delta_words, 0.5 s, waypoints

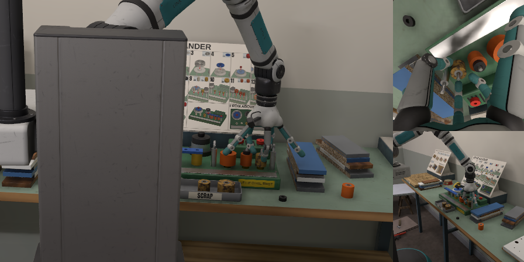R 223 598 1677, 0 100 0, -9 0 100, 47, tips 0 -32 147, 113 -37 129, 18 25 147, -18 25 147, -111 -36 131. Base. Camera 646, 2 31 95, 100 -5 0

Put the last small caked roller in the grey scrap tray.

R down 3 tipaway 0 close 4t500504500i499500500m498497500r502497500l497499497
